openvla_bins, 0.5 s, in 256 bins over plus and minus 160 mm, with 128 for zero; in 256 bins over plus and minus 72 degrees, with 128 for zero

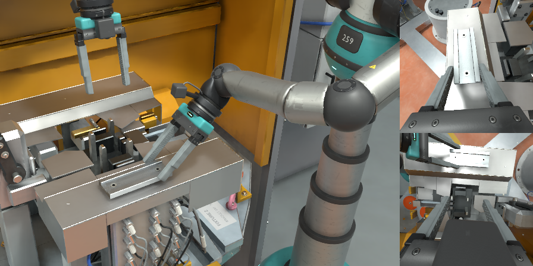R -187 -101 1065, 8 92 38, -84 26 -47, 69. L -89 69 1078, -63 77 6, -55 -50 67, 52. Camera 811, 5 -82 -57

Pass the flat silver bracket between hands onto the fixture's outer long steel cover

128 128 128 128 128 128 219 127 135 133 128 128 128 133
